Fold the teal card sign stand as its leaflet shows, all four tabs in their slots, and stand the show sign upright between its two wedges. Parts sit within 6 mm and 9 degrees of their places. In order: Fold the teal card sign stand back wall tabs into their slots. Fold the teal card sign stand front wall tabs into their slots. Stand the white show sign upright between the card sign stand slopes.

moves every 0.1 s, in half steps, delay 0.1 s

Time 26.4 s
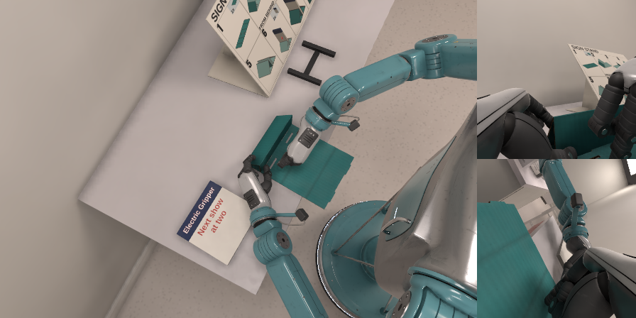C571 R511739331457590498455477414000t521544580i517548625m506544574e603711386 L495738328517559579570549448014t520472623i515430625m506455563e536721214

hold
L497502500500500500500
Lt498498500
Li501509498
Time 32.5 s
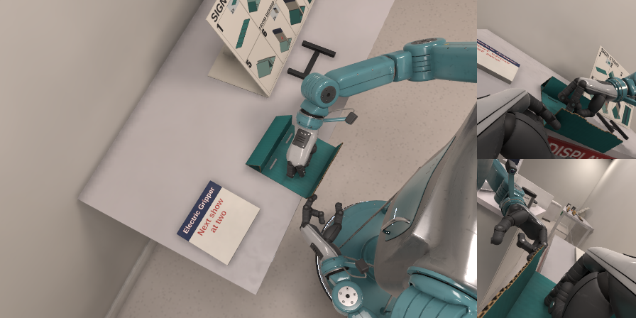C571 R521740322504595470444477420000t521544580i517547624m506544574e595710384 L536738301536521591593495465028t515482625i516422626m506457574e578707191

R495468504i498509502 L497518500i499500500
R486464512500500503500i500500501 Li499502500
R471458526499500504500i500498499 Li500503500
R455452537495500506500i501496499 Li500503500
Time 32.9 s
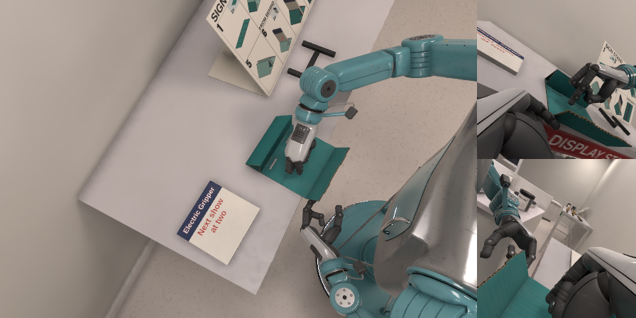C571 R519733324504595470445477420000t521544580i517551626m506544574e594708385 L536741301537520591593493464028t515482625i515422626m506457575e580708193

R439458545490500507500
R430470548484502508500i500498499
R435486544481504509500i500499500
R449502535485504506500
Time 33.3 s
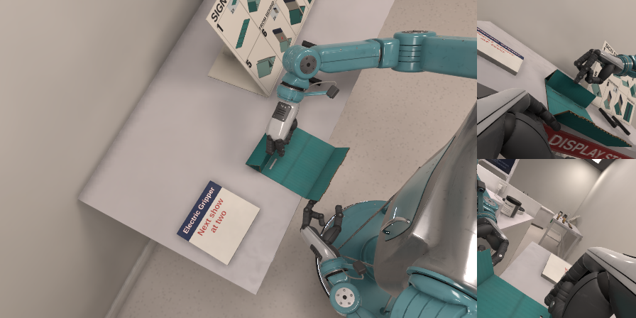C571 R506725333499592462445468423000t521544580i517547624m506544574e587704386 L536741301537520591593493464027t515482625i515424626m506457575e579708193

R469516522492502504500i500500501
R486522509496502502500
R498522503
R500524503
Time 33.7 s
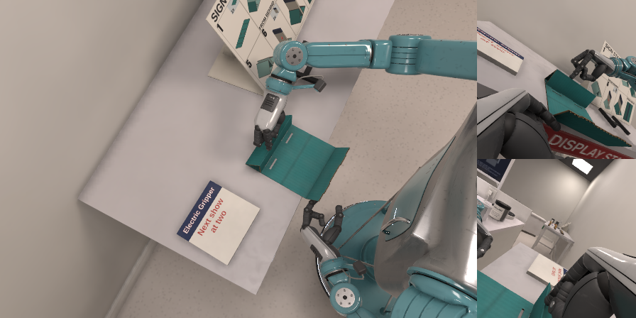C571 R501726336495589455445460426000t521544580i518547624m506544574e583703383 L536741301537521591593493464027t515482625i515424626m506457575e579708193

Ri499501500
hold
Ri499501500
hold
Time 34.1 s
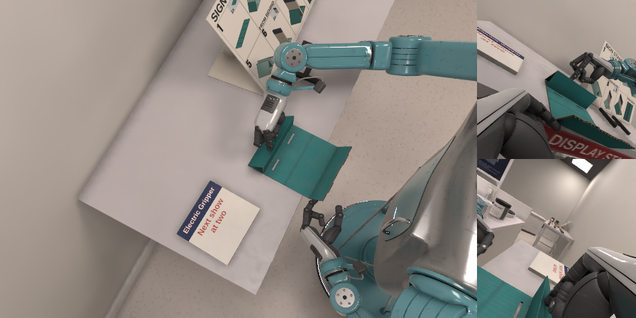C571 R500729337496590456445461426000t521544580i517546624m506544574e583704383 L536741301537521591593493464026t515482625i515425626m506457575e579708193

L500500500
R501502498i499503501
R501500498 Li500499500
R501482498
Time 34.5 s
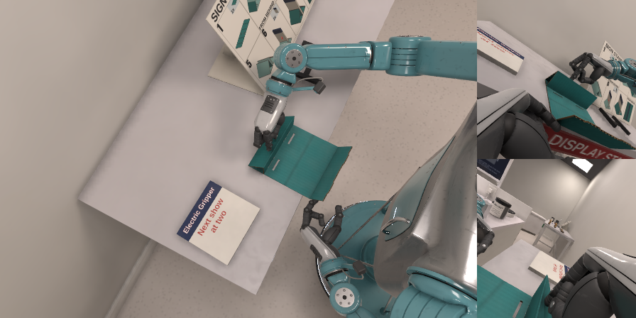C571 R501729337496590456445461426000t521544580i517547624m506544574e583704383 L536741301537521591593493464026t515482625i515425626m506457575e579708193

R501464498i499503501 Li500498500
R503470500500498500500i500501500
R507492498i500499500
R508510496500498500500
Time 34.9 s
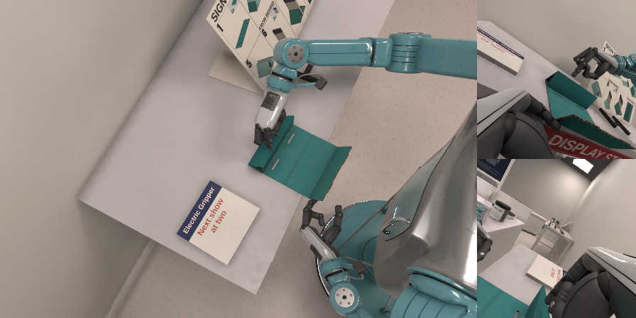C571 R501724336496590457446462425000t521544580i517549625m506544574e583703384 L536741301537520591593493464027t515482625i515424626m506457575e579708193

R508518496500498500500
R507520498
R503520500 Li500501500
R500520500
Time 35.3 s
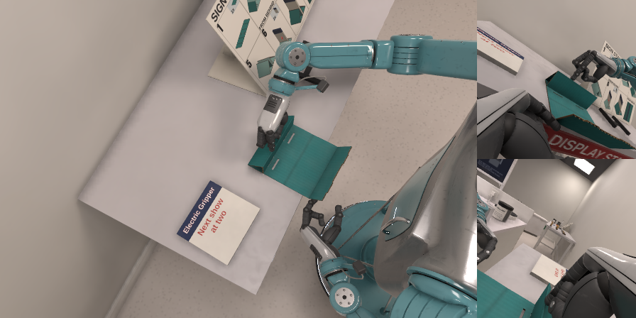C571 R503726336496590456446461425000t521544580i517548625m506544574e584704384 L536741301537520591593493464027t515482625i515424626m506457575e579708193

R500522500
hold
hold
L498500503500500503500
L498500506502500507500t500497500i500503500
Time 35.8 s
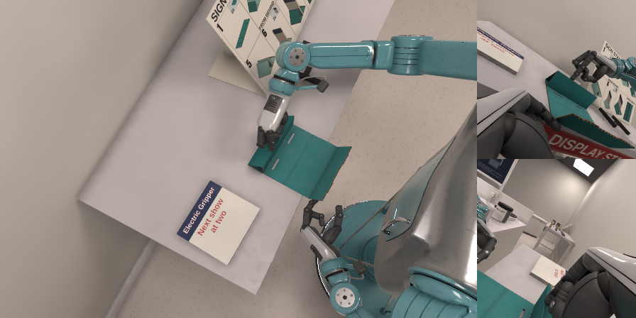C571 R502726336496589455447460425000t521544580i517548624m506544574e584704383 L536741301537521591593493464027t515482625i515424626m506457575e579708193

L491498508505500514500t500496499i500504499m500500499
L484494511508500523500t500494499i500505499m500500497
L480488513512500531500t500495499i500503499
L480482513512502534500t499500500i500496501m500500501e517518540
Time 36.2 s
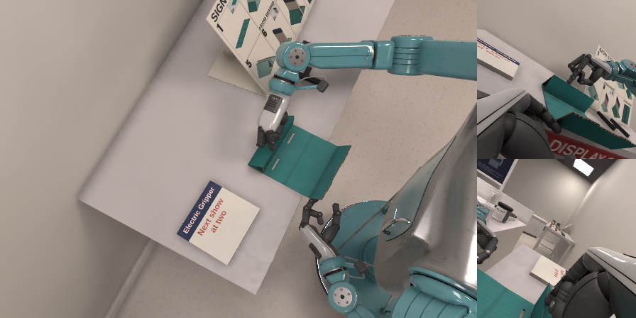C571 R502726336496589455447460425000t521544580i517548624m506544574e584704383 L534740302535521591593503464020t516479624i516431624m507457573e584710198

L480476513513504537500e497516525
L480474513513504537500t500502501i499491502e485516516
L478474513511502536500i499490502e479518515
L474472518510502537500i498488502e472520511
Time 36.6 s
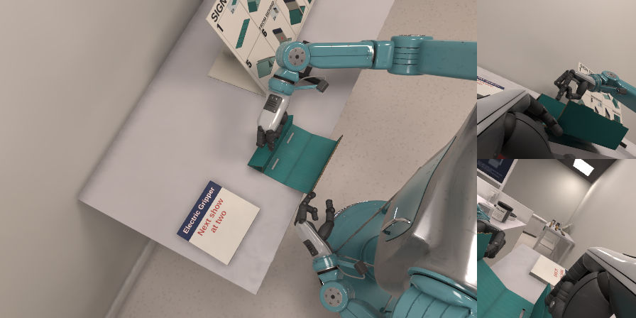C571 R502726336496589456447460425000t521544580i517548625m506544574e584704383 L531736304531521593588530464018t515478624i516434624m507457574e586713205

L467472521509504539500i498488502e462522511
L463472523508504536500i498488501e453524513
L459472525506502532500i499489501e453524517
L455470527506502529500t500498500i499494500e455522521
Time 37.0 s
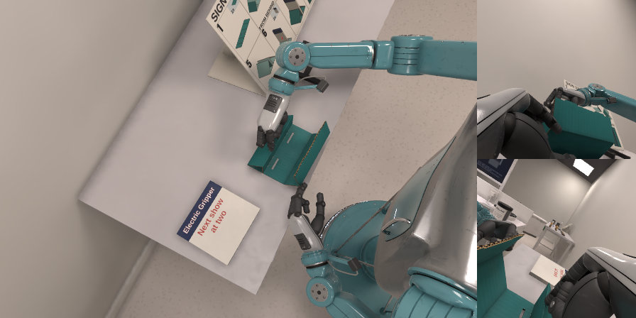C571 R502726336495589456447460425000t521544580i517548625m506544574e584704383 L525730308527522594576555465021t515479625i515427626m507457574e579718207

L455468527503500520500i499497500e456518519
L457472525500496510500i499500500e459514512
L463480523496492499500i499501500e468508503
L469490519494490488500i500502500
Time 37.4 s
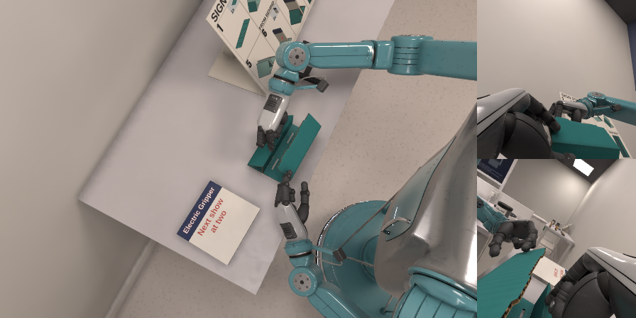C571 R502726336496589455447460425000t521544580i517548625m506544574e584704383 L516724313523524594567567467022t515477625i515424626m507457574e570722211

L479504515493488480500i500502500
L486516512491484471500t500498500i500505500
Ri500499499 L491524508489484467500t500496499i500506499m500500499
L492526507491484466500t500495499i501507499m500500497
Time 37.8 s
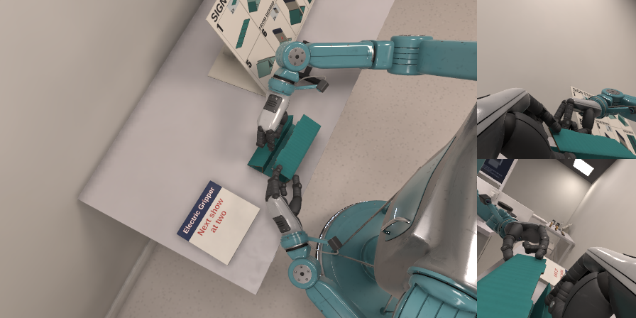C571 R502726336496589455447460425000t521544580i517548625m506544574e584704383 L511724316518526595578555470020t515477625i515426626m507457574e566722209

Ri500498499 L494528505492484467500t500494499i501507499
L494526505492484467500t499495499i500506499m500500497
Ri500499500 L494522505491484466500m500500497
Ri500497499 L492522504491484466500e416480475
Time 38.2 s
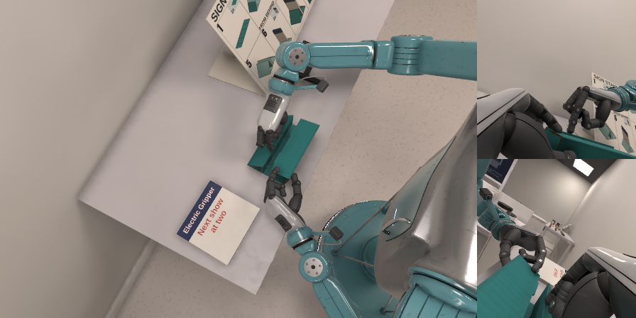C571 R502726336495589455447460425000t521544580i517549624m506544574e584704383 L510728317514527595591533477016t517474624i516430626m507457571e558719203

Ri501496499 L490522507491484466500t499496499i500504499m500499498
L486520509491484466500m500499498
Ri501495498 L483518510491484466500
Ri500496498 L483518510491486468500
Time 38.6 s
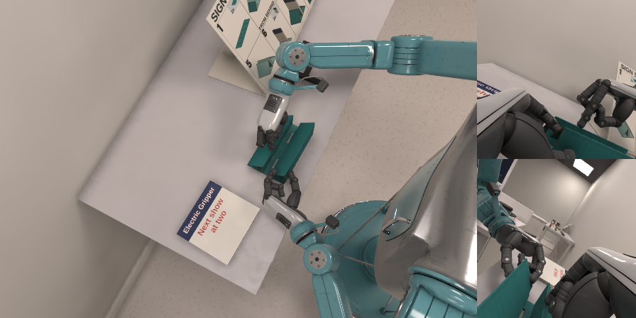C571 R502726336495589456447460425000t521544580i517548625m506544574e584704383 L508731319510529595599509487013t517473624i516433625m507456568e543716200

L486514509493490475500
Ri501495498 L490512507495494484500
Ri501496498 L494508505496496492500
Ri501494498
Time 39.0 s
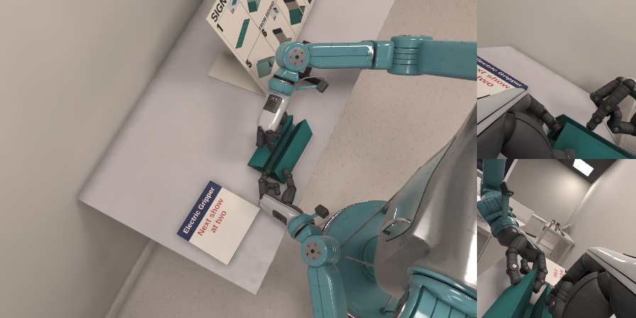C571 R502726336495589455447460425000t521544580i517548624m506544574e584704383 L506733320508532595599491495014t518473624i516432625m507456568e537716203

L499504502498500499500
Ri501493497
Ri501492496 Lt497498500
Lt497496500i500505499
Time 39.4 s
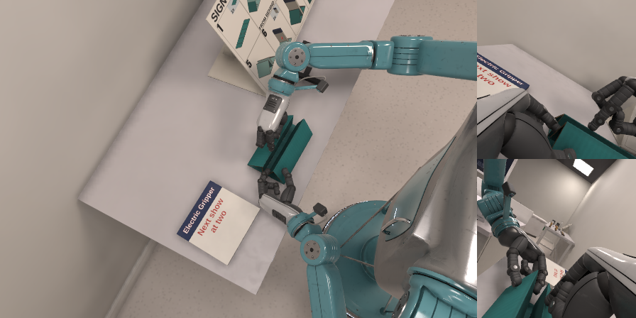C571 R502726336495589455447460425000t521544580i517547624m506544574e584704383 L505734321508532594599489495014t518473624i516431625m507456568e536716203

Ri501494497 L498504503498500499500t496495499i500506498m500500498
Ri501495498 L496506502496500495500t497495499i500506499m500500497
L496506502493500492500t497496499i500504499
Ri502490496 L495506504494500491500t497497499m500500499
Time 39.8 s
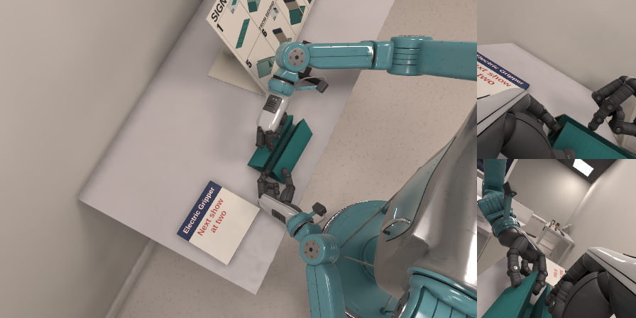C571 R502726335495589455447460426000t521544580i517547624m506544574e584704383 L505734321509533594599487495014t517473624i516432625m507456566e535715203

Ri501493497 L495506504494500491500i500502500m500500501
Ri501491496 L498506503495500494500t497499500i500501500m500500502
Ri501490495 Lt497498500i501502500m500500502
Li500503499m500500502
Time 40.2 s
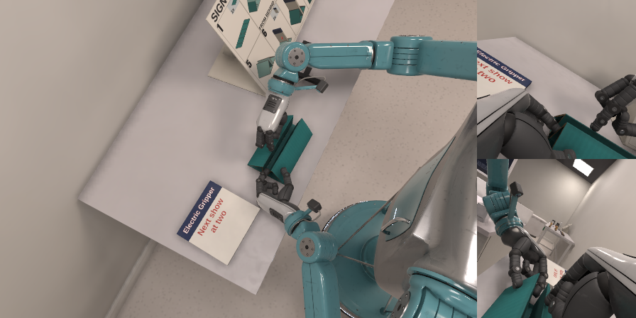C571 R502726335495589455447460426000t521544580i517547624m506544574e584704383 L505734321511536593598481496015t517473624i515431626m507456566e531714204

Ri502490495 Lt497498500i500502499
Lt497499500i499501500m500501502
Ri502490496 Lm500501502
Ri503487494 Lt498496499i500504499e480490500
Ri502490496 Lt498497499i500503499e454478501
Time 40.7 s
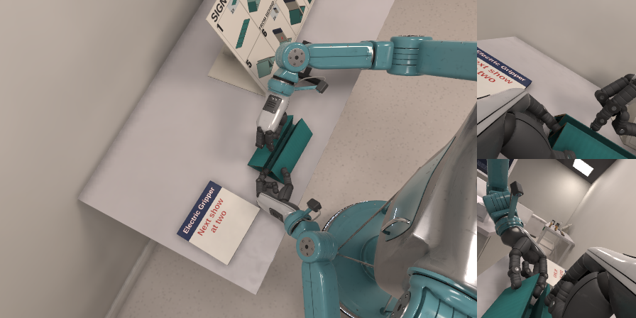C571 R502726335495589455447460426000t521544580i518546624m506544574e584704383 L505734321511536593598481496015t516474624i515431626m507457569e531714204

Ri502488494 Lt498498499i500502499e442472502
Ri502488494 Lt498499500e441470506
Ri501486493 Lt498494499i500504499e441468509
Ri502486493 Lt499492499i501506499m500499498e444466511
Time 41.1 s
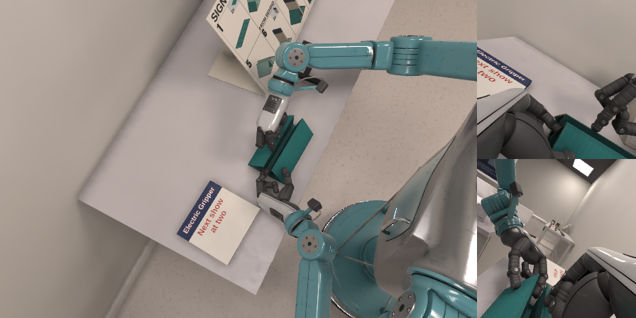C571 R502726335495589455447460426000t521544580i518544623m506544574e584704383 L505734321511536593598481496016t516475624i516431625m507457569e520709204

Lm500500497e448466514
Le450466518
Ri503488494 Lt499494499i500505499m500500497e450464520
Lt498495499i499503499e453464523
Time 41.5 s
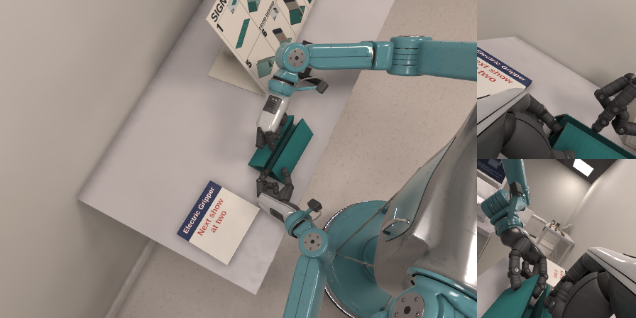C571 R502726335495589455447460425000t521544580i518543623m506544574e584704383 L505734321511536593598481496014t516474624i516432625m507457567e510702207

Ri502489494 Lt498497499i499502499m500499499e457464525
Ri502490495 L498504503498500499500i500501500m500500502e458466526
L495506504495500494500t498498499i500501500m500500503e466470522
L495508504491500488500t499495499i501503500e476476515
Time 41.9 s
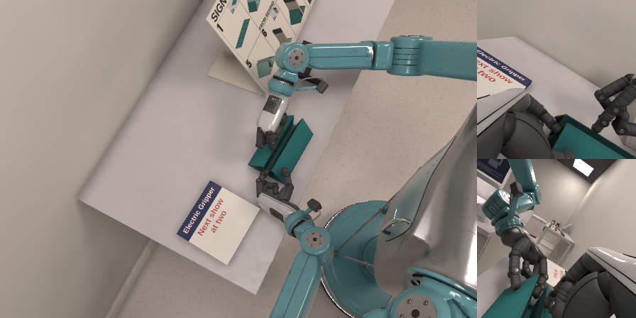C571 R502726335495589455447460425000t521544580i518543623m506544574e584704383 L505734321511536593598481496016t516475624i515432625m507456566e500695212

Ri502490495 L495508504489500484500t499493499i500503499e482480511
Ri502491495 L497510508488502479500m500500499e476476515
L502508514491504478500m500500498e456450542
L497508508491502486500e437416568
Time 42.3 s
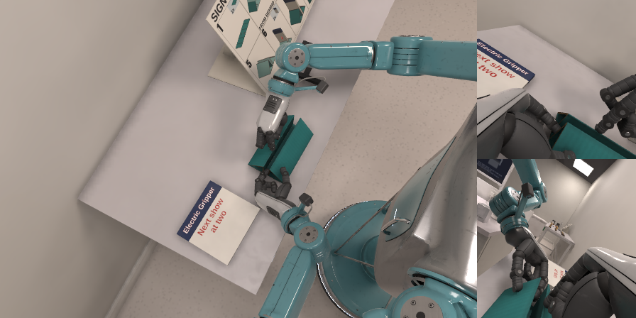C571 R502726335495589455447460425000t521544580i518543623m506544574e584704383 L504735322516540590595468497014t516474624i516433625m507456567e496690215

Ri502491496 L492508501490500493500t499493498i500504499m500499498e452426559
L493510500m500499498e480466527
L498510499m500499498e497494508
Ri502491496 L501512498i500502500m500500498e500504503
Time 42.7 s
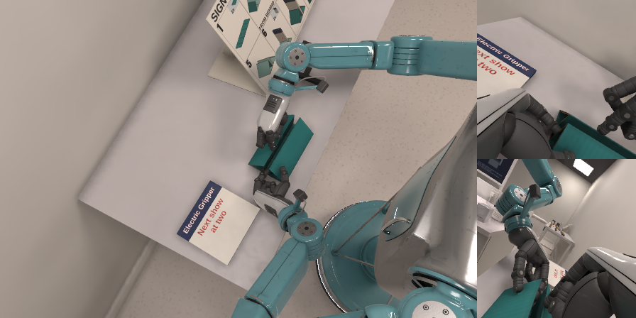C571 R502726335495589455447460425000t521544580i518543623m506544574e584704383 L504736322518542589593464498015t516475624i516434624m507455565e487677224

Ri502493496 L502514497e500506503
L504514495
Ri502492495 L505514496
Ri502492496 L505514496
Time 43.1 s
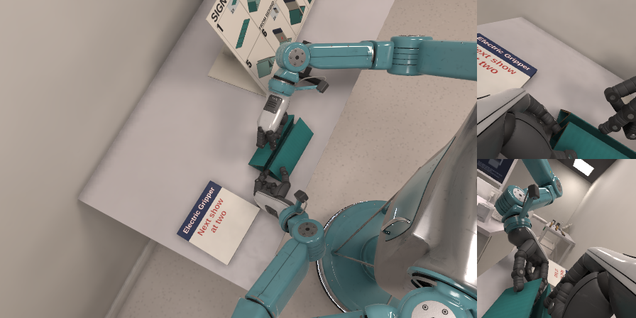C571 R502727335496589455447460425000t521543581i518543623m506544574e584704383 L504736321518542589593464498015t518475624i516433625m507455563e487678224

Ri502493496 L504516498
Ri501494497 L501518498
Ri501495498 L498518499
L496518502t495492498i500504499
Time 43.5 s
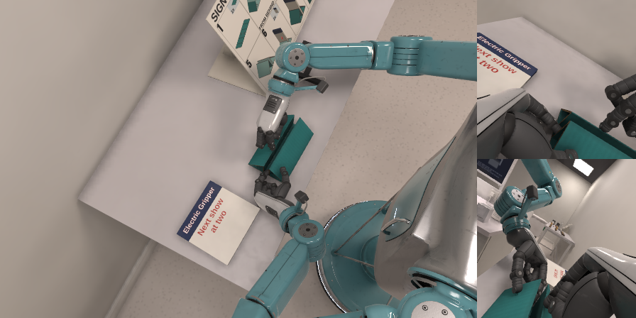C571 R502726335495589455447460425000t521544580i518543622m506544574e584704383 L504737321518542589593464498016t519475624i516433625m507455563e487678224

Ri501494497
Ri501495497 L499514502
Ri500497498 Lt493490498
hold
